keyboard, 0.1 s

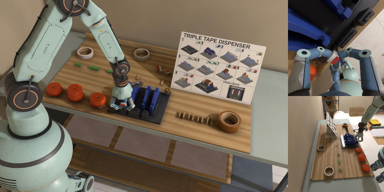R -62 972 933, 6 100 -2, -15 -1 -99, 16, tips 0 -20 132, 13 7 131, -12 7 131. Base. Camera 1035, 2 69 72, 100 -3 0

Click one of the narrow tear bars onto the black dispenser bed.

> f1 x15 middle -1 0 1
